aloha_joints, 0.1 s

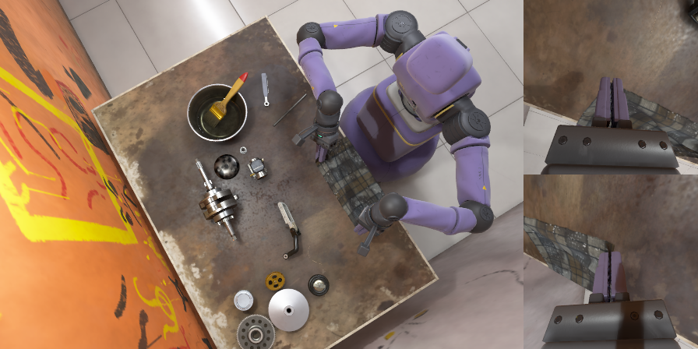R joints 108 34 -75 111 77 -67 66, 465 19 87, 36 51 -78, 30 -85 -43, 2. L joints 124 61 -87 102 -99 92 -118, 485 252 98, 34 11 -94, 36 -93 2, 2. Torso joints 23. Camera 729 160 1185, -8 -16 -98, -86 51 -1
[2.170, 1.063, -1.522, 1.787, -1.725, 1.600, -2.061, 0.03, 1.879, 0.596, -1.305, 1.936, 1.347, -1.172, 1.145, 0.03, 0.023]

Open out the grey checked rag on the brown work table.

[2.103, 0.947, -1.549, 1.579, -1.744, 1.553, -2.084, 0.07, 1.843, 0.530, -1.337, 1.783, 1.312, -1.162, 1.146, 0.04, 0.023]
